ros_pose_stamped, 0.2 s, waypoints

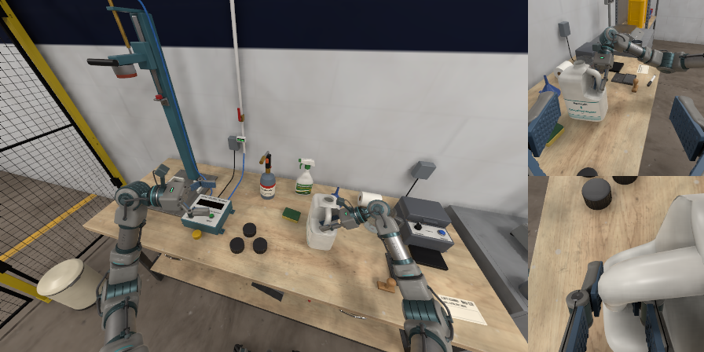R 556 -210 1080, 9 76 -65, 99 -15 -4, 23. L 436 185 1344, 13 -99 -9, -99 -12 -4, 96. Base. Camera 87 5 1719, 77 6 -63, 8 -100 0
right_pose: {position: {x: 0.5562, y: -0.2103, z: 1.0795}, orientation: {x: -0.692, y: -0.587, z: -0.307, w: 0.287}}
right_gripper: {position: 0.0226}
left_pose: {position: {x: 0.4359, y: 0.1850, z: 1.3436}, orientation: {x: 0.544, y: -0.497, z: 0.515, w: 0.438}}
left_gripper: {position: 0.0960}
base: {forward: 0.0000, left: 0.0000, turn_left: 0.000}

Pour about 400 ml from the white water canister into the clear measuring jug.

right_pose: {position: {x: 0.5552, y: -0.2123, z: 1.1152}, orientation: {x: -0.686, y: -0.592, z: -0.319, w: 0.279}}
right_gripper: {position: 0.0000}
left_pose: {position: {x: 0.4347, y: 0.1861, z: 1.3436}, orientation: {x: 0.543, y: -0.497, z: 0.516, w: 0.437}}
base: {forward: -0.0001, left: -0.0003, turn_left: 0.000}
